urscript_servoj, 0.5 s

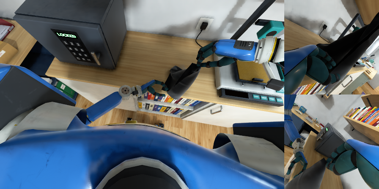R joints 5 90 -4 137 119 -39 -35, 388 -164 1161, 12 32 -94, 32 88 34, 0, tips 15 44 122, 21 55 124, 4 56 123. L joints -4 25 -42 103 101 -24 -5, 365 -76 916, -23 -95 -19, -97 24 -1, 26, tips 15 -27 124, 21 -67 125, 4 -68 125. Torso joints 727. Base. Camera 108 8 1491, 36 6 -93, 17 -99 0
servoj([0.0879, 1.5701, -0.0694, 2.3987, 2.0762, -0.6809, -0.6051]) # right
rq_move(255) # right
set_thumb([0.015, 0.044, 0.122]) # right
set_index([0.021, 0.055, 0.124]) # right
set_middle([0.004, 0.056, 0.123]) # right
servoj([-0.0672, 0.4361, -0.7253, 1.7903, 1.7592, -0.4203, -0.0911]) # left
rq_move(187) # left
set_thumb([0.015, -0.027, 0.124]) # left
set_index([0.021, -0.067, 0.125]) # left
set_middle([0.004, -0.068, 0.125]) # left
set_torso([0.727])
set_base([0.000, 0.000, 0.0000])

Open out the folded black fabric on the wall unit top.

servoj([0.0905, 1.5700, -0.0717, 2.3990, 2.0754, -0.6806, -0.6035]) # right
set_thumb([0.017, 0.048, 0.120]) # right
set_index([0.021, 0.050, 0.122]) # right
servoj([-0.0598, 0.3678, -0.7766, 1.7413, 1.7156, -0.3859, -0.1030]) # left
set_thumb([0.015, -0.026, 0.124]) # left
set_base([0.000, 0.000, -0.0001])
